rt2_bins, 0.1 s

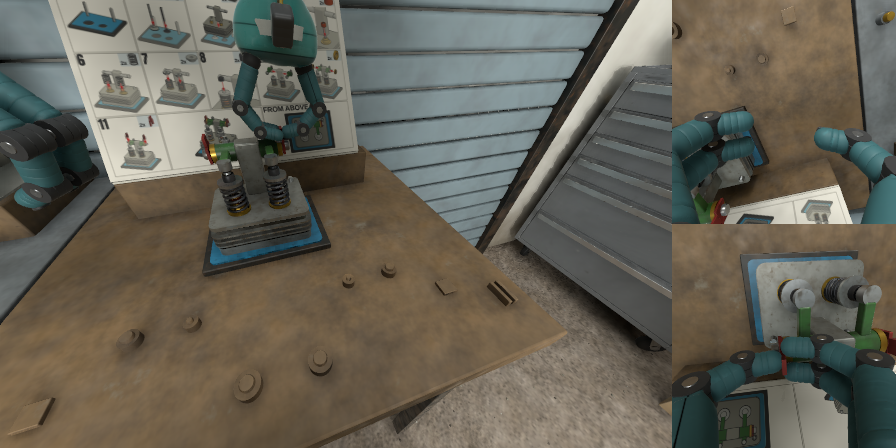R 517 -45 140, -3 12 -99, -1 99 12, 0, tips 0 -9 129, 12 6 131, -12 7 131. L 408 172 152, 0 0 -100, 33 94 0, 47, tips 0 33 130, 12 -31 130, -12 -31 130. Base. Head -17 40. Camera 189 -25 251, 73 -23 -64, -29 -96 0

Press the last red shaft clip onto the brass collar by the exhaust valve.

0 128 128 128 128 128 128 255 128 128 128 128 128 128 128 128 128 128 128 128 128 128 128 159 128 128 128 128 128 128 128 128 128 128 128 128 128 128
